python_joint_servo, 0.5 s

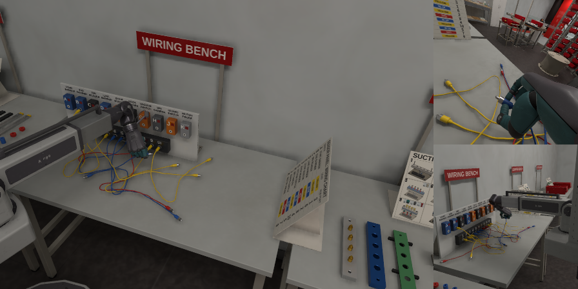R joints -3 88 135 -38 -100 138, 659 -96 122, 29 -19 -94, -64 -76 -4, 0, tips 18 36 104, 19 59 104, 7 33 70, -8 29 65, -17 31 57. Torso joints 680. Base. Camera -146 -984 1047, 68 44 -58, 58 -81 6
arm.servo_j([-0.057, 1.538, 0.135, -0.655, -1.740, 2.406])
arm.gripper.move(0.000)
arm.move_thumb(0.018, 0.036, 0.104)
arm.move_index(0.019, 0.059, 0.104)
arm.move_middle(0.007, 0.033, 0.070)
arm.move_ring(-0.008, 0.029, 0.065)
arm.move_little(-0.017, 0.031, 0.057)
torso.move(0.680)
base.move(0.000, 0.000, 0.000)

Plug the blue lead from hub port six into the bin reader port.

arm.servo_j([-0.202, 1.588, 0.070, -0.623, -1.630, 2.336])
arm.move_thumb(0.018, 0.042, 0.100)
arm.move_index(0.020, 0.052, 0.100)
arm.move_middle(0.007, 0.032, 0.071)
arm.move_ring(-0.008, 0.029, 0.064)
arm.move_little(-0.016, 0.031, 0.058)
